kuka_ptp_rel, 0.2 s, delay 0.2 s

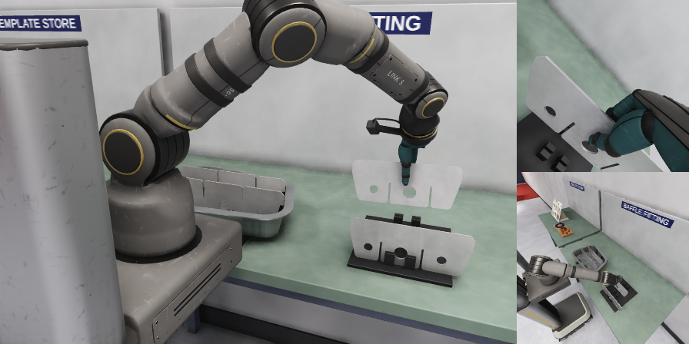R joints 86 45 49 89 -4 34 -53, 447 -337 174, 0 0 -100, 100 4 0, 0, tips 13 33 104, 20 42 106, 5 43 104. Torso joints 591. Base. Camera -422 -402 483, 86 39 -34, 41 -91 0

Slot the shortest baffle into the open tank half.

PTP_REL {A1 2.13, A2 -0.08, A3 4.20, A4 3.57, A5 0.39, A6 1.71, A7 -5.26}
